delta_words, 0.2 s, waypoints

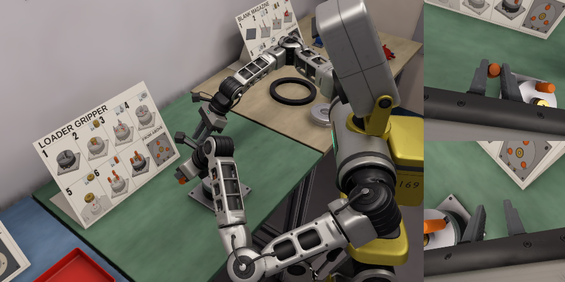R -56 865 1034, -52 83 -19, -34 0 94, 30. L -95 819 832, -51 77 38, 60 0 80, 20. Base. Camera 990, -1 64 76, 100 1 0

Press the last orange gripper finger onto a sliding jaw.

R right 0 tipaway 0 L right 41 up 6 away 30 cw 5 close 10 B500500500
